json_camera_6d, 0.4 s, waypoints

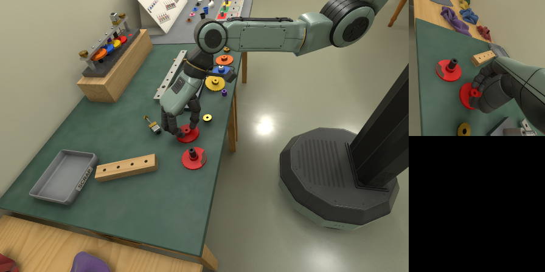R -55 -25 621, 11 63 77, -84 47 -26, 23, tips 20 36 148, 31 78 150, 8 79 149, -14 48 79. Base. Camera 1310, -15 -61 -78
{"arm": {"position": [-0.055, -0.025, 0.621], "rotation": [0.526, 0.617, -0.585, -0.843, 0.467, -0.265], "gripper": 0.023, "thumb": [0.020, 0.036, 0.148], "index": [0.031, 0.078, 0.150], "middle": [0.008, 0.079, 0.149], "ring": [-0.014, 0.048, 0.079]}, "base": [0.000, 0.000, 0.000]}

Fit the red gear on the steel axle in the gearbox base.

{"arm": {"position": [-0.055, -0.023, 0.623], "rotation": [0.525, 0.617, -0.585, -0.844, 0.467, -0.265], "gripper": 0.021, "thumb": [0.020, 0.037, 0.149], "index": [0.031, 0.074, 0.150], "middle": [0.008, 0.075, 0.150], "ring": [-0.014, 0.049, 0.080]}, "base": [0.000, 0.000, 0.000]}
